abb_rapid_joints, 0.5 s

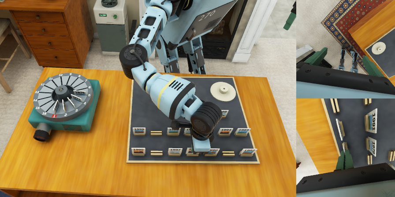R joints 94 60 -72 77 -100 89 -41, 543 -472 63, 0 -1 -100, -83 55 -1, 2. L joints 124 37 -75 113 108 -106 80, 408 145 284, 0 0 -100, 0 -100 0, 110. Torso joints 438. Base. Camera 736 -804 818, -50 34 -80, 56 83 0
T_ROB_R: MoveAbsJ [93.8,59.8,-71.6,77.0,-100.0,89.4,-40.8], vmax, fine, tool0;
T_ROB_R: g_MoveTo 1.9;
T_ROB_L: MoveAbsJ [124.4,36.9,-74.7,113.5,107.8,-106.2,80.4], vmax, fine, tool0;
T_ROB_L: g_MoveTo 110.0;
Set_torso [438.3];
Set_base [0.0,0.0,0.0];

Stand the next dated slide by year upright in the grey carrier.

T_ROB_R: MoveAbsJ [100.3,61.8,-68.7,80.0,-97.8,98.8,-40.4], vmax, fine, tool0;
T_ROB_R: g_MoveTo 0.0;
Set_base [-0.1,-0.1,0.0];
